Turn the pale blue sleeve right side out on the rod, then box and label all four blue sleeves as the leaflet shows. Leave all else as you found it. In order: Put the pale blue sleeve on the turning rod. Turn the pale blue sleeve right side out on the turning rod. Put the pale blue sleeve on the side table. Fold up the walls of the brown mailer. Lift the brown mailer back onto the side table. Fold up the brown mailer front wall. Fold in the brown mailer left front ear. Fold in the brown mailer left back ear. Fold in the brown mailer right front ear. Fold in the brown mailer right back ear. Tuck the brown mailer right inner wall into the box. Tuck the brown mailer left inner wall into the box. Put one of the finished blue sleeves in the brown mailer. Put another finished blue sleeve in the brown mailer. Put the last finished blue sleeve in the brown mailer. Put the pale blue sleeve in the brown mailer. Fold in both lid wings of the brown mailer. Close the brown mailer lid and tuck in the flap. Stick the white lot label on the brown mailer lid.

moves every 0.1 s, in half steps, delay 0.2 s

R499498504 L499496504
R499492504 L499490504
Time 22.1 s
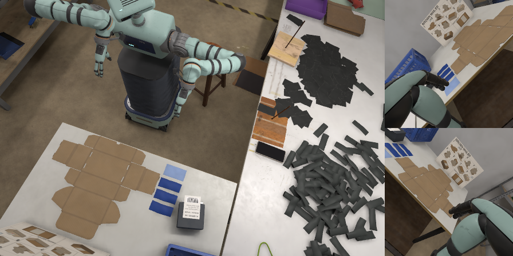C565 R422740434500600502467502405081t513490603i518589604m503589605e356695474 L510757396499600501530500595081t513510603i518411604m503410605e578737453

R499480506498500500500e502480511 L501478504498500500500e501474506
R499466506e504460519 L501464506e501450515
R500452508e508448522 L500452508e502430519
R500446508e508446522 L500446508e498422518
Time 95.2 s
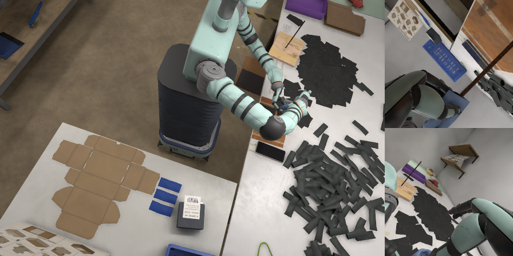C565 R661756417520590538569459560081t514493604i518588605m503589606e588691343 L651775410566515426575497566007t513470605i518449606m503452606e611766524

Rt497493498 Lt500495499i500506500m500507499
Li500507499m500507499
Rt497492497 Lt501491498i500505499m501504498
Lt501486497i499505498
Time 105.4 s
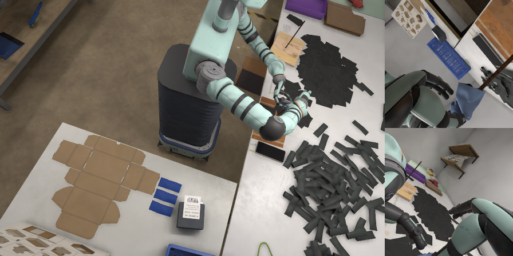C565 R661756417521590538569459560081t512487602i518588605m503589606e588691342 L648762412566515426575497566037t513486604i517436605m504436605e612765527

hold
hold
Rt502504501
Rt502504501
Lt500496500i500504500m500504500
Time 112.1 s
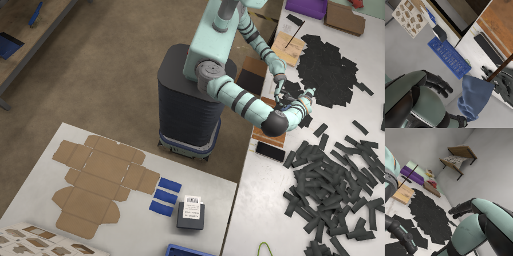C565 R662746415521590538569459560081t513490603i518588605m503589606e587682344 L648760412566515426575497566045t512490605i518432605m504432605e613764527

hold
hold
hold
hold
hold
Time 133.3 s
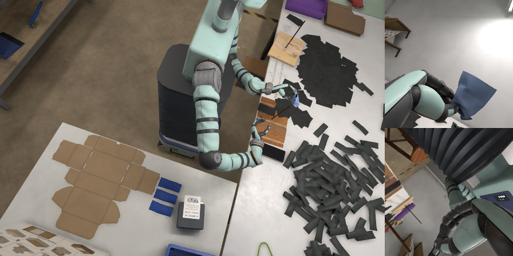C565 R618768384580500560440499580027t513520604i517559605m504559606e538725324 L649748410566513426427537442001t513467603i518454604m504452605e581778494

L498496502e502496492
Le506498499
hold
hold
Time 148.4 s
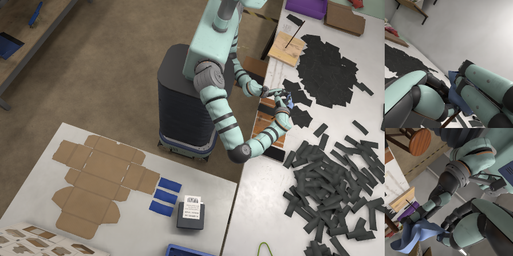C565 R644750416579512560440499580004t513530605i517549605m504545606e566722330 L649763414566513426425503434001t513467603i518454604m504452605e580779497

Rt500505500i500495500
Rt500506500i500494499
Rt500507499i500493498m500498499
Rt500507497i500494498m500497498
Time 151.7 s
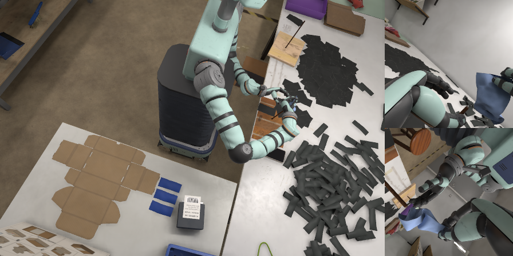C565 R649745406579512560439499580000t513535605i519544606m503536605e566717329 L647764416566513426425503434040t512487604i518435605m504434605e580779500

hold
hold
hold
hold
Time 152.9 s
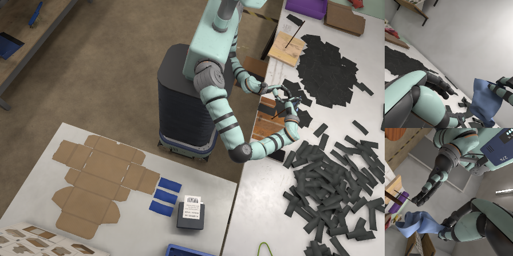C565 R652743405579512561445468577000t513535605i519544606m503536605e568723331 L646758417566513426425503434036t513484604i518437605m504435605e580779499

R510490500528504520500 L493474505t500501500i500499500e516498499
R512490501528504520500 L495484503e511498498
R513490499528506520500 L498492502
R513492499528504522500
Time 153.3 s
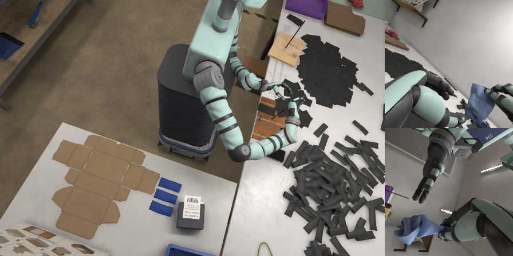C565 R655741404579512560455444569000t513535605i519544606m503536605e568728333 L645753417566513426425503434035t513485605i518437605m504437605e581778498

R513490497528504522500
R513490499528506520500
R513492499528506520500
R513492499528504520500
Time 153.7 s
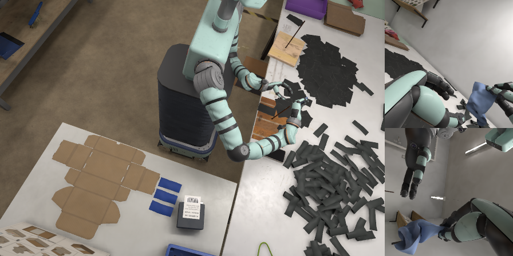C565 R659740403579512560469423556000t513535605i519544606m503536605e568733335 L645753417566513426425503434036t513485604i518436605m504437605e581778498

R512492501524504520500
R506494501516504512500
hold
R499496504500500500500
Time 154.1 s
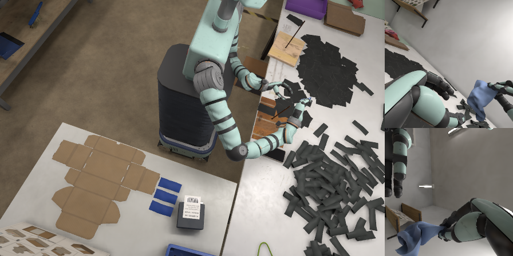C565 R661738403579512560481411542000t513535605i519544606m503536605e568736337 L645753417566513426425503434036t513485604i518436605m504437605e581778498

R499496504
hold
hold
hold
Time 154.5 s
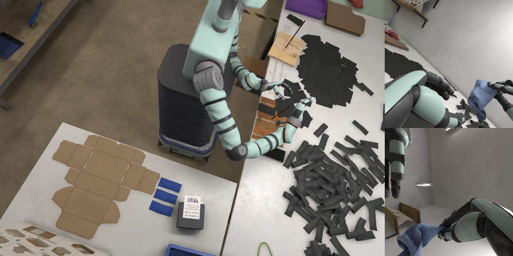C565 R661738403579512560482411542000t513535605i519544606m503536605e568737337 L645753417566513426425503434036t513485604i518436605m504437605e581778498

hold
hold
hold
hold
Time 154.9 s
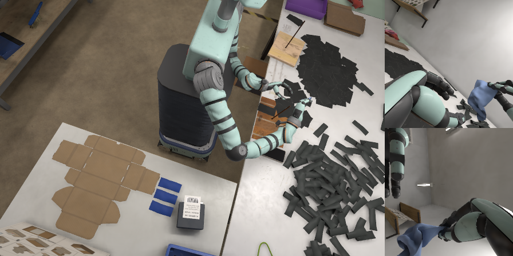C565 R661738403579512560481411542000t513535605i519544606m503536605e568737337 L645753417566513426425503434036t513485604i518436605m504437605e581778498

R490502508 L499510504t500501500i500499500m500499501
R483506515 L499522504t500502500i500498500m500497501
R480508516 L498524502m500498500
R480510516 L500524502t500502500i500498500m500498500
R481512512e494504499 L500524502
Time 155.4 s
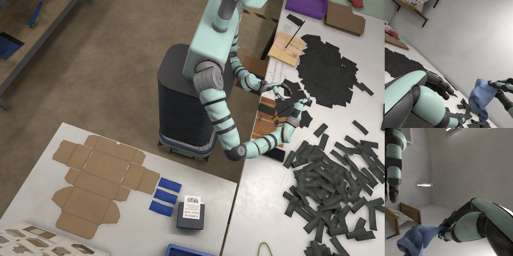C565 R659740405579512560481411542000t513535605i519544606m503536605e566738337 L645756417566513426425503433038t512486604i518435605m504435606e581779500

R483510511 L500526502t500502500i500498500m500498500
R488510508 L499526504
R492510507 L499524504e485504505
R495508505 L497514503e484502501
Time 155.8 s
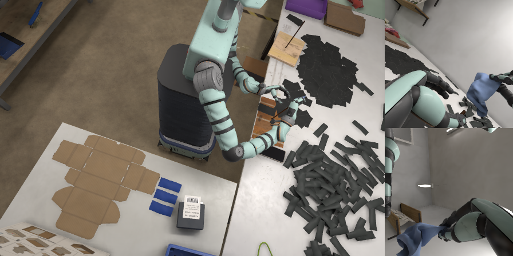C565 R656743407579512560481411542000t513535605i519544606m503536605e564740336 L645763417566513426425503433042t512488604i518433605m504433605e580779501

R497508505
hold
hold
hold
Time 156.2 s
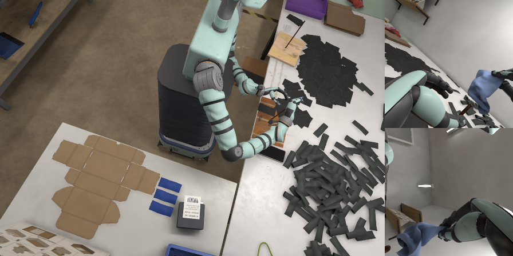C565 R655745407579512560481411542000t513535605i519544606m503536605e564741337 L645765417566513426425503434043t512488604i518433605m504433605e578780501

hold
R497498505
R496502509
R498504510
R499506506
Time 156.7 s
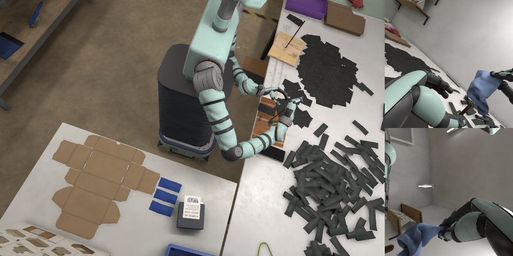C565 R655746408579512560481411542000t513535605i519544606m503536605e564741337 L645765417566513426425503434043t512488604i518433605m504433605e578780501

R499506504
R499508504
R500508502
R500508502
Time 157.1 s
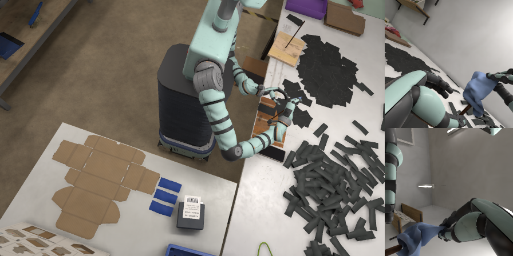C565 R655747408579512560481411542000t513535605i519544606m503536605e564742338 L645765417566513426425503434043t512488604i518433605m504433605e578780501

R501506504
R501506504
R502506502
R502506502
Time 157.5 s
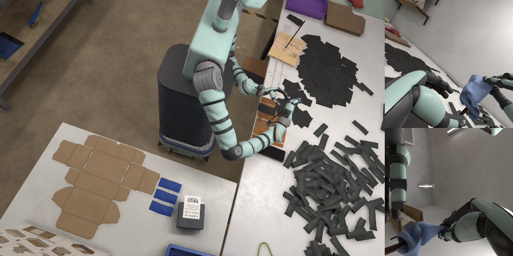C565 R655750409579512560481411542000t513535605i519544606m503536605e565743339 L645765417566513426425503434043t512488604i518433605m504433605e578780501

hold
hold
R498498502
hold
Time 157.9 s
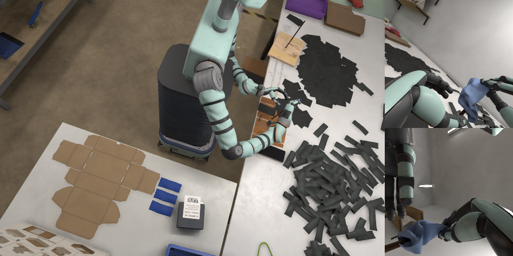C565 R656751409579512560481411542000t513535605i519544606m503536605e565744340 L645765417566513426425503434043t512488604i518433605m504433605e578780501

L500498502t500503500i500498500m500498500
R499498504 L506496493t500504500i500497500m500497500
R499502504 L512494484t500502500i500498500m500498500
R500504502 L514496483t501504500i500496500m500496500
R500504500 L515498485
R500502500 L513500488
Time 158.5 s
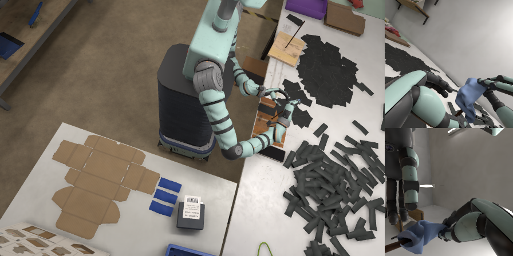C565 R656752409579512560481411542000t513535605i519544606m503536605e565744340 L647765415566513426425503433048t512491604i518430605m504430605e579779498

R500502500 L510502490t500501500e499498485
L510502490e497498485
L510498490e503496486
hold
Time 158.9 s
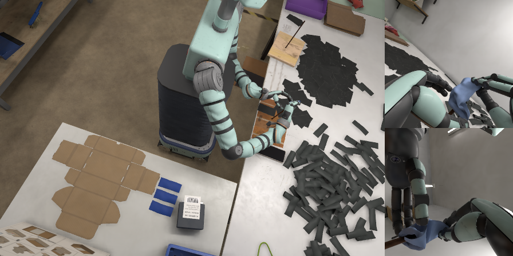C565 R656753408579512560481411542000t513535605i519544606m503536605e566745340 L650766412566513426425503433054t513494604i518427605m504427605e580778495

hold
hold
L500498502t500495500i500505500m500505500
Lt500492500i500507500m500508500
Lt500488500i500512500m500512500
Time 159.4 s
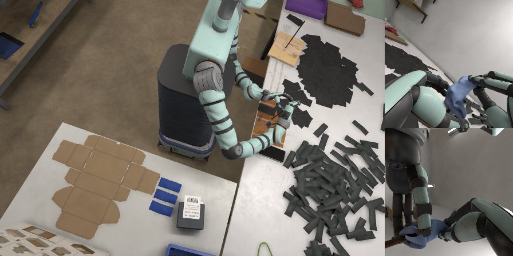C565 R656753408579512560481411542000t513535605i519544606m503536605e565745340 L651766410566513426425503434054t513494604i518427605m504428605e580778494

Lt500498500i500501500m500501500
Lt500496500i500502500m500501500
Lt500496499i500503499m500501499
hold
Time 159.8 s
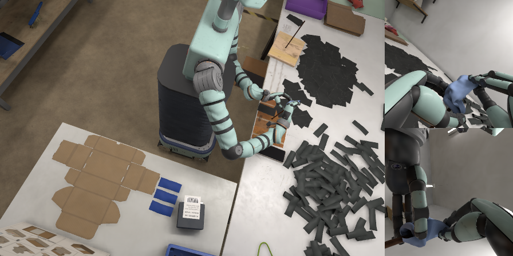C565 R656753408579512560481411542000t513535605i519544606m503536605e565745340 L651766410566513426425503434038t513486605i518435606m504436606e581778494

hold
Lt500498500m500501500
Lm500501500
Li500501500
Lt500498500i500502500m500502500
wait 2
Lt500498500i500502500m500501500
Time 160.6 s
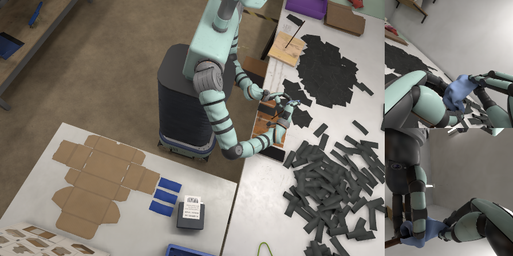C565 R656753408579512560481411542000t513535605i519544606m503536605e565745340 L651766410566513426425503434026t513479604i518441605m504440605e581778494

hold
Lm500501500
Li500501500m500501500
Lt500499500i500501500m500501500
Lt500498500m500501500
L500498502i500501500m500501500
L500502502i500502500m500501500
L500506502t500499500m500502500e490502498
L497508503t500499500e484502499
L497508505t500498500i500501500e488502499
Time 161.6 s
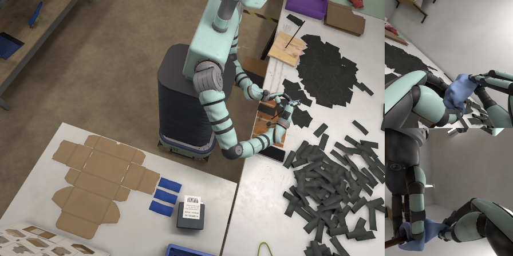C565 R656753408579512560481411542000t513535605i519544606m503536605e565745340 L651767410566513426425503434022t513477604i518443605m504442605e580778494

L499504506i500501500m500501500e492500500
L499504504i500502500e492500498
Lt500499499m500501500
Lm500501500
